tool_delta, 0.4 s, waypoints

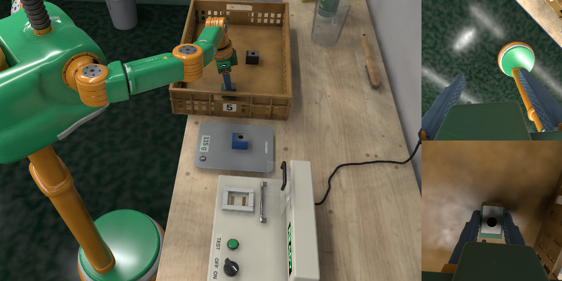R 42 834 902, 17 99 0, 5 -1 -100, 31. L -322 581 1127, 0 100 0, 63 0 -78, 80. Camera 870, -2 77 64, 100 2 0

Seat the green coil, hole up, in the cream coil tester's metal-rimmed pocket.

R509530387500500501489 L500500500500500500500
